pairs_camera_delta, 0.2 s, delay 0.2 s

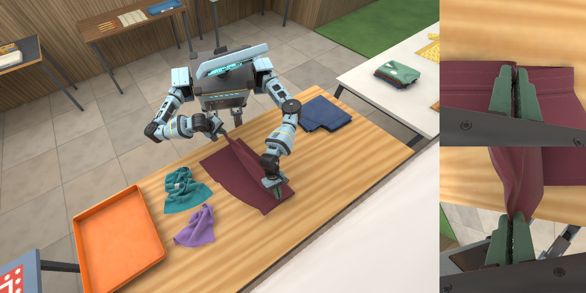R 20 -84 1140, 58 16 80, -60 75 28, 4. L 296 250 1014, 32 86 39, -91 39 -12, 6. Base. Camera 1874, -8 -56 -82

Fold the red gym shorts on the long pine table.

R: position x=-4 y=+4 z=+2 grip=-4 | L: position x=-3 y=+2 z=+0 rotation rx=-0.6 ry=+0.3 rz=-0.2 grip=+1 | base forward=+0 left=+0 turn_left=+0.0
